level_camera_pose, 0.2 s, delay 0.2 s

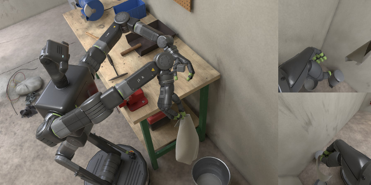R 34 824 563, 54 80 -26, -61 16 -77, 0, tips 17 40 125, 19 52 126, 5 49 126, -12 47 122, -28 49 110. L 68 970 893, -17 57 -80, -98 1 21, 44, tips 15 -17 124, 21 -76 125, 4 -76 125, -13 -76 121, -28 -79 109. Camera 2144, -12 76 64, 99 16 0
R508706391554580474439516423000t500500500i500500500m500500500r500500500l500500500 L517743473483557420402501521044t500500500i500500500m500500500r500500500l500500500

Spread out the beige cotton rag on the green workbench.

R509706389551581471432517429000t503530485i501481492m500491495 Li500499500m500499501l499501501
